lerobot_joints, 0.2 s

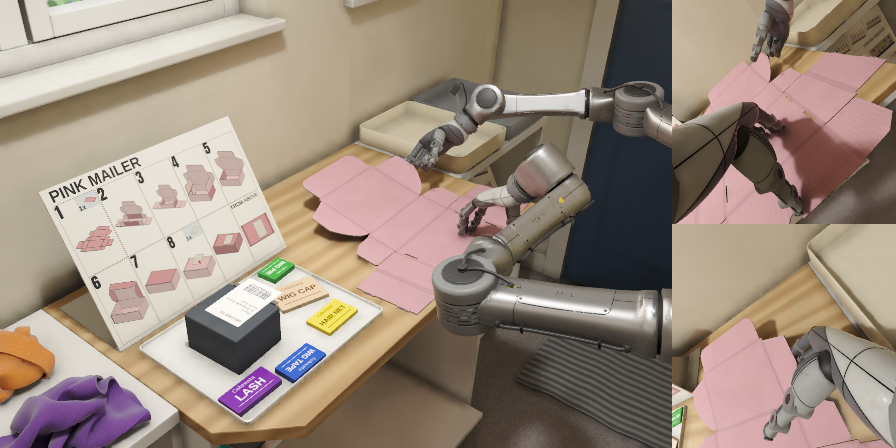R joints 78 59 -81 60 -51 43 -119, 813 -201 871, 6 90 -44, 75 -33 -57, 69, tips 9 -10 133, 17 102 136, 6 47 80, -11 43 71. L joints 76 25 -65 118 48 -99 85, 560 -88 820, -4 2 -100, -97 24 5, 104, tips 9 10 133, 25 -112 135, 7 -117 134, -11 -114 132. Torso joints 505. Base. Camera 169 1100 1591, 48 -71 -52, -83 -56 0
{"right_j1.pos": 78.4, "right_j2.pos": 58.6, "right_j3.pos": -81.0, "right_j4.pos": 60.0, "right_j5.pos": -50.7, "right_j6.pos": 43.4, "right_j7.pos": -119.3, "right_grip.pos": 66, "right_thumb_x.pos": 8.7, "right_thumb_y.pos": -10.4, "right_thumb_z.pos": 132.9, "right_index_x.pos": 16.5, "right_index_y.pos": 102.5, "right_index_z.pos": 136.2, "right_middle_x.pos": 6.5, "right_middle_y.pos": 47.0, "right_middle_z.pos": 80.4, "right_ring_x.pos": -10.7, "right_ring_y.pos": 43.3, "right_ring_z.pos": 71.3, "left_j1.pos": 76.1, "left_j2.pos": 25.1, "left_j3.pos": -65.1, "left_j4.pos": 118.2, "left_j5.pos": 48.0, "left_j6.pos": -99.5, "left_j7.pos": 85.3, "left_grip.pos": 100, "left_thumb_x.pos": 8.8, "left_thumb_y.pos": 9.7, "left_thumb_z.pos": 133.1, "left_index_x.pos": 25.1, "left_index_y.pos": -112.2, "left_index_z.pos": 135.0, "left_middle_x.pos": 6.8, "left_middle_y.pos": -117.2, "left_middle_z.pos": 134.5, "left_ring_x.pos": -11.5, "left_ring_y.pos": -113.7, "left_ring_z.pos": 131.6, "t1.pos": 505.0, "forward.pos": 0.0, "left.pos": 0.0, "turn_left.pos": 0.0}

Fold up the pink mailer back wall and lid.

{"right_j1.pos": 76.1, "right_j2.pos": 59.9, "right_j3.pos": -77.8, "right_j4.pos": 61.8, "right_j5.pos": -48.6, "right_j6.pos": 42.1, "right_j7.pos": -122.4, "right_grip.pos": 66, "right_thumb_x.pos": 8.9, "right_thumb_y.pos": -10.5, "right_thumb_z.pos": 132.9, "right_index_x.pos": 17.6, "right_index_y.pos": 101.4, "right_index_z.pos": 136.5, "right_middle_x.pos": 6.5, "right_middle_y.pos": 47.0, "right_middle_z.pos": 80.5, "right_ring_x.pos": -10.7, "right_ring_y.pos": 43.4, "right_ring_z.pos": 71.0, "left_j1.pos": 75.5, "left_j2.pos": 24.9, "left_j3.pos": -64.9, "left_j4.pos": 116.9, "left_j5.pos": 50.1, "left_j6.pos": -98.8, "left_j7.pos": 84.2, "left_grip.pos": 100, "left_thumb_x.pos": 8.4, "left_thumb_y.pos": 9.7, "left_thumb_z.pos": 133.1, "left_index_x.pos": 25.0, "left_index_y.pos": -112.0, "left_index_z.pos": 134.5, "left_middle_x.pos": 7.7, "left_middle_y.pos": -116.2, "left_middle_z.pos": 136.5, "left_ring_x.pos": -11.4, "left_ring_y.pos": -113.7, "left_ring_z.pos": 131.6, "t1.pos": 504.5, "forward.pos": -0.2, "left.pos": 0.0, "turn_left.pos": 0.0}
